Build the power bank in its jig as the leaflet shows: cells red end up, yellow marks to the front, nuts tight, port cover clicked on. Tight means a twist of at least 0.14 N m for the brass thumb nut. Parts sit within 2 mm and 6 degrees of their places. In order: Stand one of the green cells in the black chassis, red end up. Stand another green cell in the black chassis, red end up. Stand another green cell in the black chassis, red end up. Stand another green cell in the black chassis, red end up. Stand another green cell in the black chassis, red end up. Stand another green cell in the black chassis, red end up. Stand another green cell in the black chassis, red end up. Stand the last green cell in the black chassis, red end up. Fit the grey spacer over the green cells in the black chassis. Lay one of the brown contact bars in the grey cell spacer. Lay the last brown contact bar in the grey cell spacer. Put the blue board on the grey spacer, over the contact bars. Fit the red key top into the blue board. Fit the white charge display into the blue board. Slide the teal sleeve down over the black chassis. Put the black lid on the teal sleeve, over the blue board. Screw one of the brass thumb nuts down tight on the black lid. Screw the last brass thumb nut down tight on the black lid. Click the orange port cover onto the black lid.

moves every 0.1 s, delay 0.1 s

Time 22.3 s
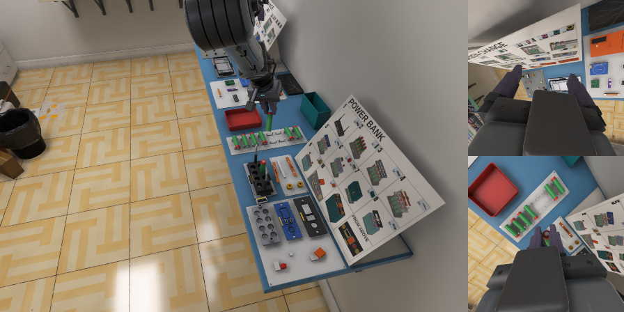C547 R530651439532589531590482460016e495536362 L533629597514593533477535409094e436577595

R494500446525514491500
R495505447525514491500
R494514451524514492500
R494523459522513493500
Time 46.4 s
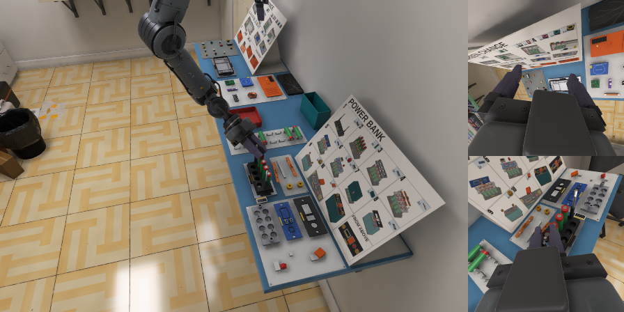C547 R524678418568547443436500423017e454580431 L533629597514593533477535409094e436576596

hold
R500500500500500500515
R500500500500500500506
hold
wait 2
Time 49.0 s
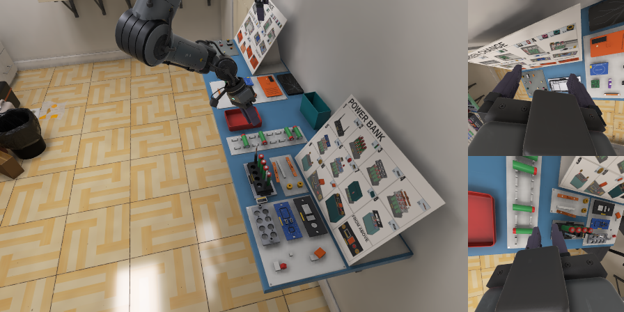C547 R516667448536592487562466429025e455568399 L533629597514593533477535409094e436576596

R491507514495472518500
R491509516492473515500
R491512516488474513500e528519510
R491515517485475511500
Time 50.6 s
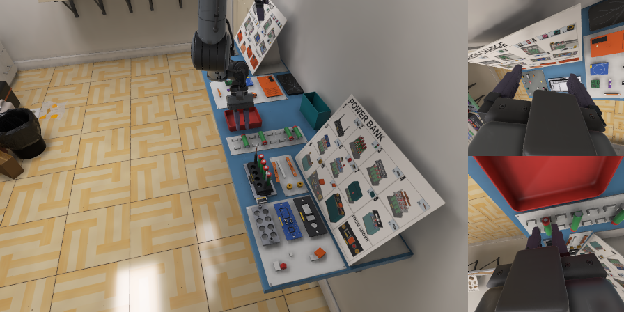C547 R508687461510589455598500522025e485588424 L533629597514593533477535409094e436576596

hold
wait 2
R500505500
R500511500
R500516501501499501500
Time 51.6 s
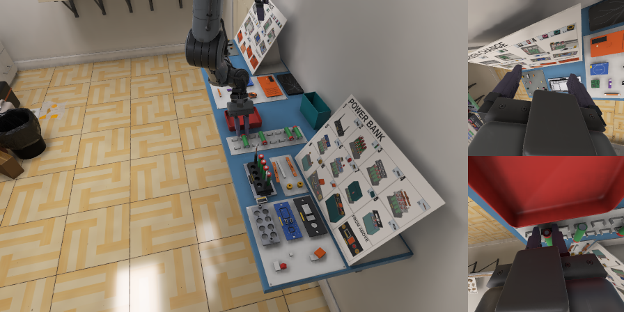C547 R508696462510589456598500522025e481588429 L533629597514593533477535409094e436576596

hold
hold
R500500500500500500475
hold
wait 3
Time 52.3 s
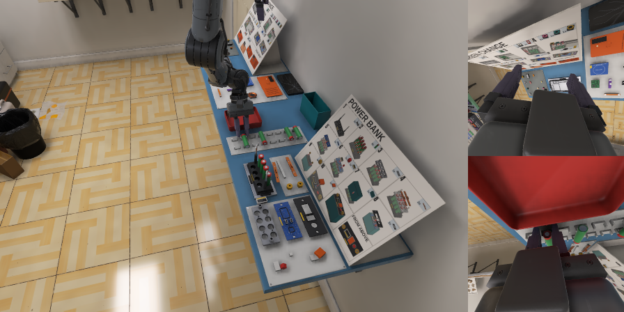C547 R508696462510589456598500522017e481588429 L533629597514593533477535409094e436576596

hold
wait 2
R500495500
R500489499501500500500
R500479498505502498500
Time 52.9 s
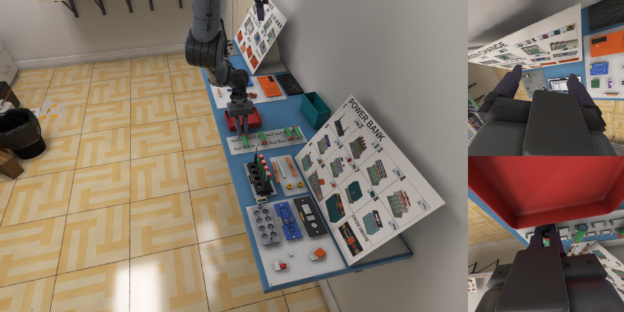C547 R508694462510590457597500522017e482588426 L533629597514593533477535409094e436576596

R499470497510503496500
R497460494518503492500
R496453492524503489500
R496448489528504487500
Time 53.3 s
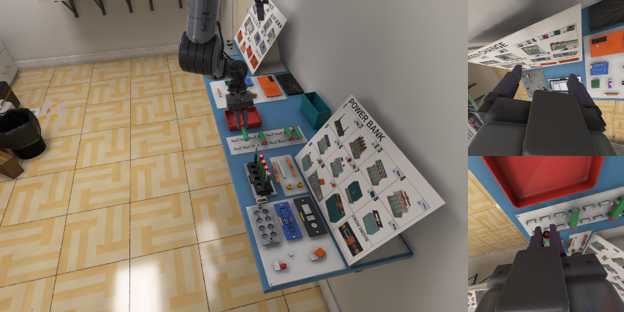C547 R507677460518596480598485516017e474579403 L533629597514593533477535409094e436576596

R498445489530505487500
R501449486529508492500
R505457481527512498500
R509470474525515502500
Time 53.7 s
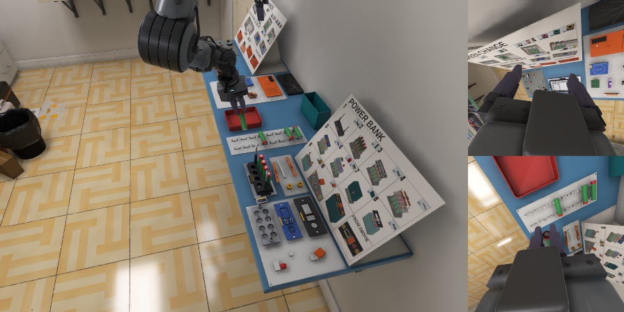C547 R507655453530594517595471493017e472552374 L533629597514593533477535409094e436576596

R511482466524517504500
R513493460527516503500
R514499455530515501500e532461481
R513503453532512498500e521482492
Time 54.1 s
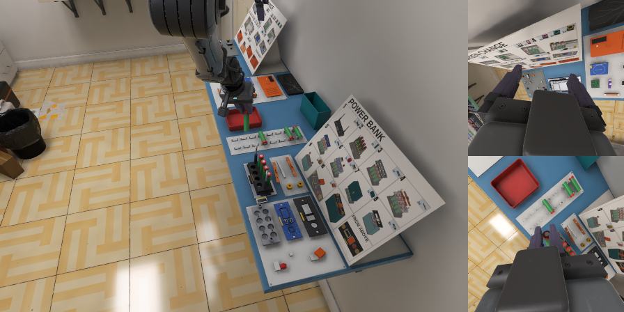C547 R513651436534582546591485461017e488532361 L533629597514593533477535409094e436576596

R512506455532509495500e502503501
R508513464527506496500
R504522476520504497500
R503529488512503498500
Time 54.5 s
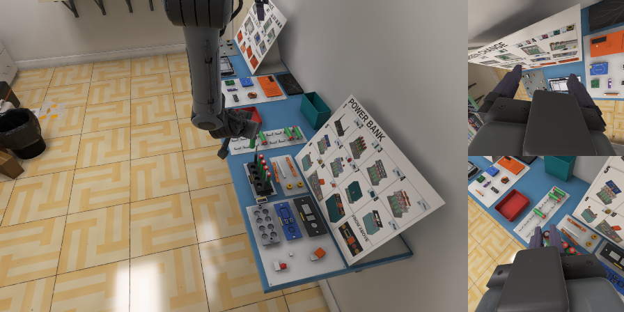C547 R517657420543556570586499448016e484539364 L533629597514593533477535409094e436576596

R501533496
R500532499
R500529500
R500522500
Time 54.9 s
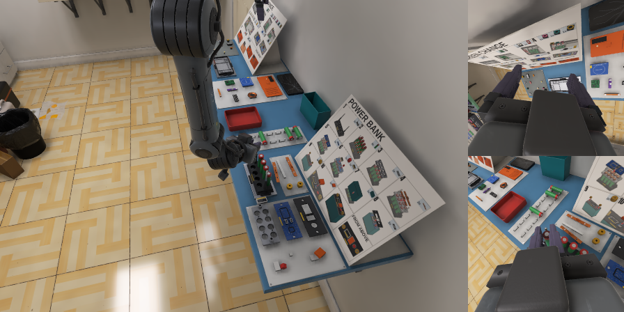C547 R517671419545553572585500447016e480553372 L533629597514593533477535409094e436576596

R500514500
R500508499
R500503500500500500500
hold
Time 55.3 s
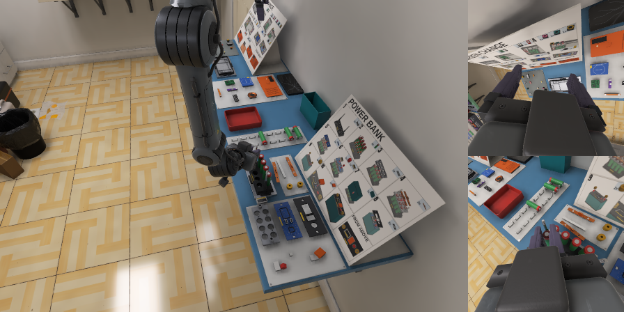C547 R517675419545553572585500447016e480557375 L533629597514593533477535409094e436576596

hold
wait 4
R501500500501500500500
R502501500
R502502501501500500500
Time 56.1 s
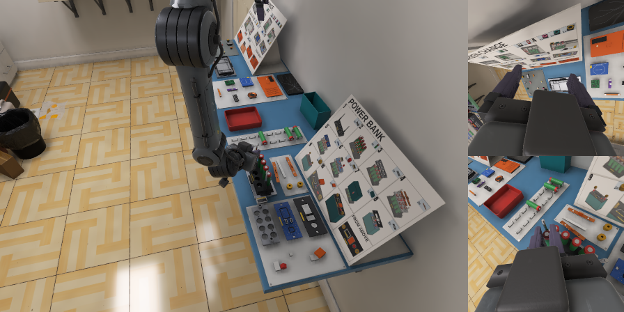C547 R517675419545553572585501447016e480557376 L533629597514593533477535409094e436576596

R501503502
R500503501501500500500
R499502499502500499500
R499503497503500498500
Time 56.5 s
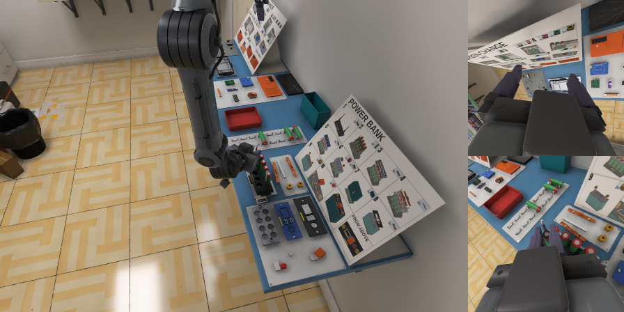C547 R517676419545551573585501447016e480559377 L533629597514593533477535409094e436576596

R499504497503500497500
R499504498503500497500
R499502499
R499501500
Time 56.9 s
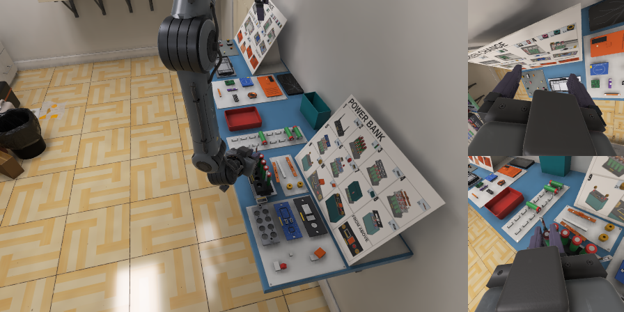C547 R517677418547546576585501447016e479563381 L533629597514593533477535409094e436576596

hold
hold
R500500500501500500514
R500500500501500500506
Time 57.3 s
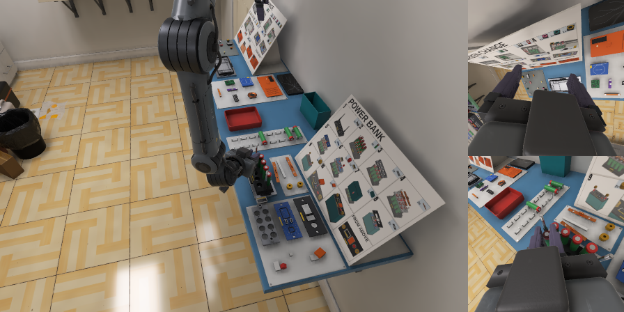C547 R517678418546546576585501447016e479564381 L533629597514593533477535409094e436576596

hold
hold
hold
hold
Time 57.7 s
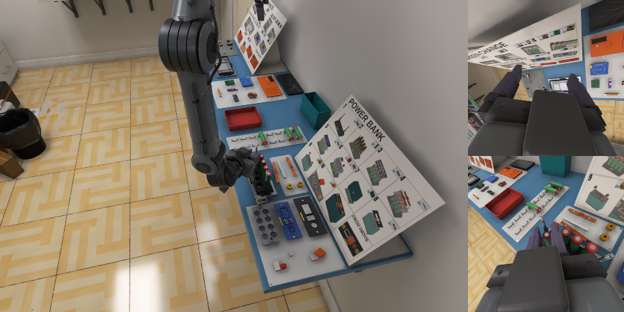C547 R517678418547546576585501447022e479564382 L533629597514593533477535409094e436576596

hold
R500497500
R500492500
R500486499
R500480499499500500505
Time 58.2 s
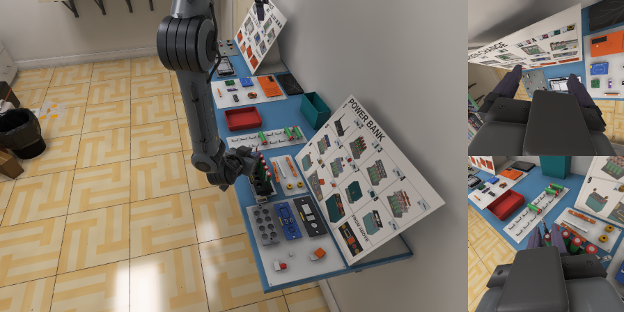C547 R517673418546546576585501447022e478560379 L533629597514593533477535409094e436576596

R501476501500502501500
R502475502501504504500
R504480506502509508500
R507488510503515513500
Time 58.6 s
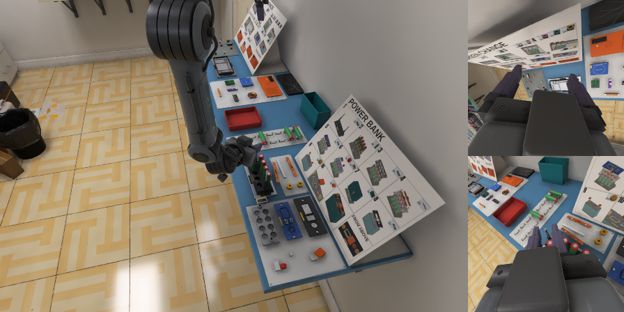C547 R518664419549549572580507441027e477550371 L533629597514593533477535409094e436576596

R508495514505519516497
R509499515505522519500
R509501515505524520500
R509501516505524520500
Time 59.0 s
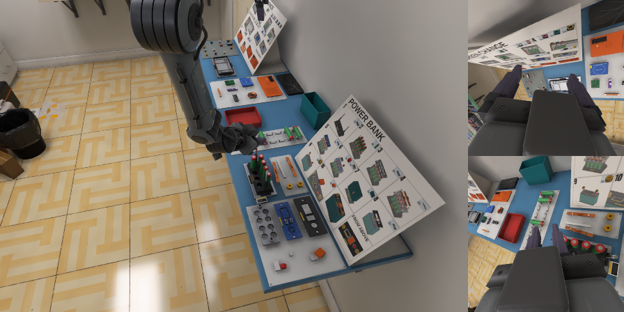C547 R522663426556559559552531420024e472547370 L533629597514593533477535409094e436576596

R509501516505523521500
R509501516504522522500
R508502517503522522500
R507503517502521523500
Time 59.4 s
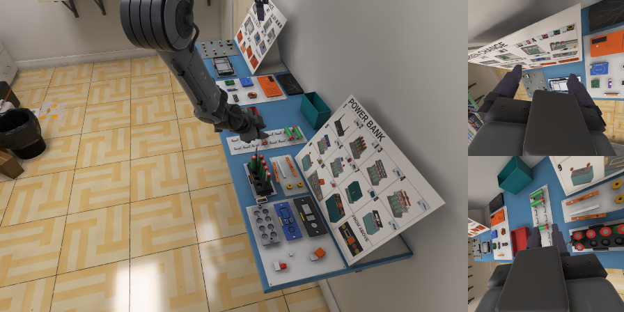C547 R525664433552573544509547412024e469547371 L533629597514593533477535409094e436576596

R507504517502520523500
R508505516502519523500
R506508516503520523500
R505510515503520523500
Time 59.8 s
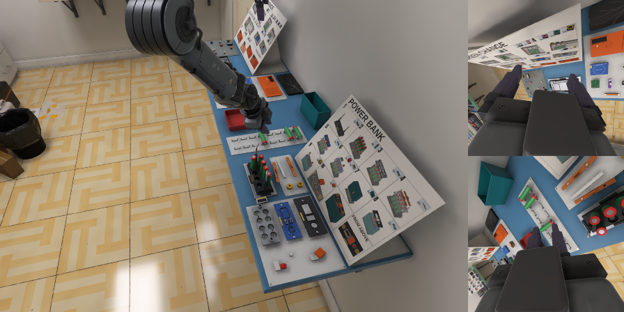C547 R529667441532589532460544420024e471552374 L533629597514593533477535409094e436576596

R503513513505521523500
R503516510506522522500
R500518508507522523500
R499519507509522523500
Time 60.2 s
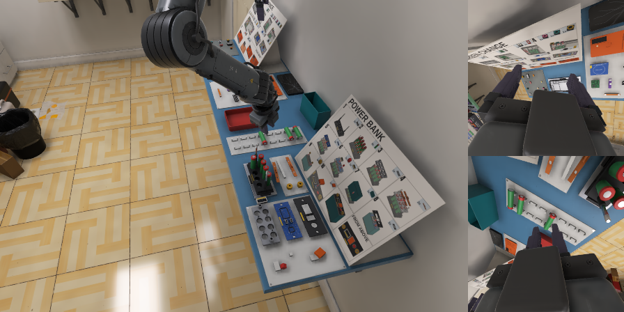C547 R529674446512593534424530443024e474562381 L533629597514593533477535409094e436576596

R499520506509521522500
R498521505507521522500
R499519505506518520500
R499518504504515516500
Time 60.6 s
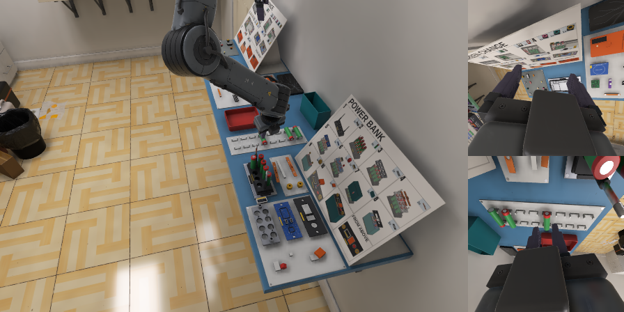C547 R529682448496591542406510468024e480572390 L533629597514593533477535409094e436576596

R499515502502510511500
R499511502501505506500
R500506500500502503500
hold
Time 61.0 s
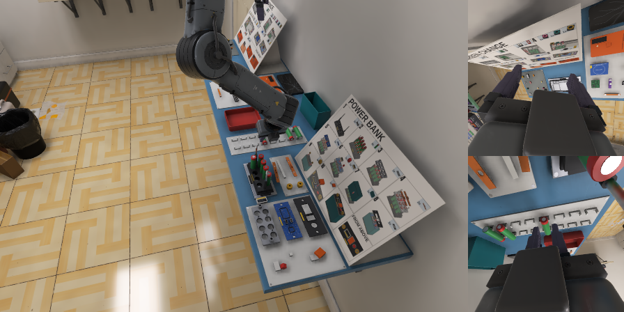C547 R529687448490589545402500478024e484576395 L533629597514593533477535409094e436576596

R500500500
hold
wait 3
R501506500
R502512499
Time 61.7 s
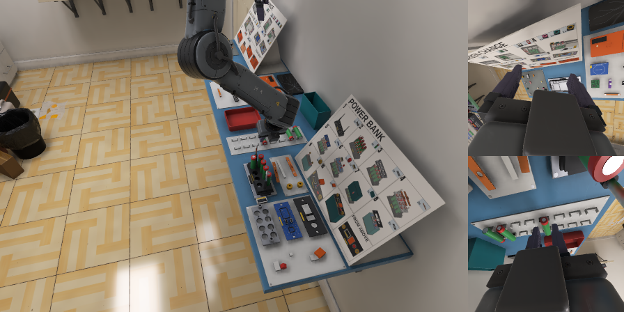C547 R529687448490589544402500478024e485576396 L533629597514593533477535409094e436576596

R502516500
R502518500500499499500
R501514500
R500508500500500500500
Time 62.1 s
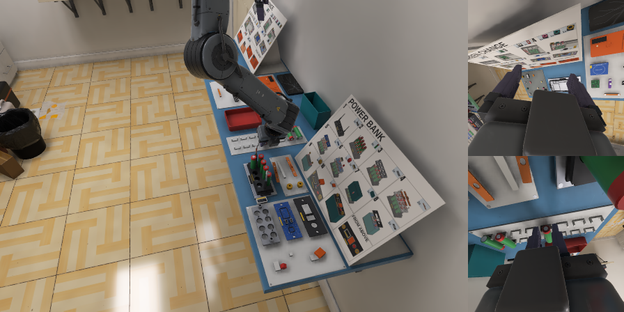C547 R529695449490589544403500478024e488579400 L533629597514593533477535409094e436576596

hold
R500501499
R500500500500500500475
R500500500
hold
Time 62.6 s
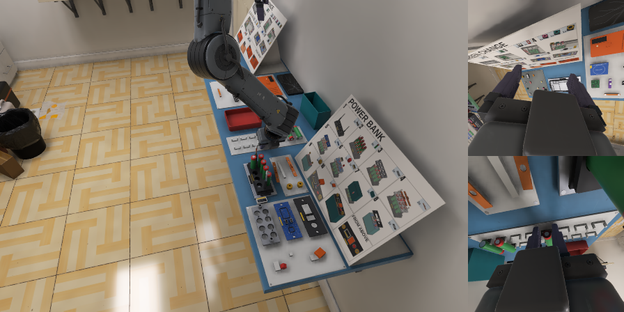C547 R529696448490589545402500478025e489579400 L533629597514593533477535409094e436576596

hold
hold
hold
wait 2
R500496500
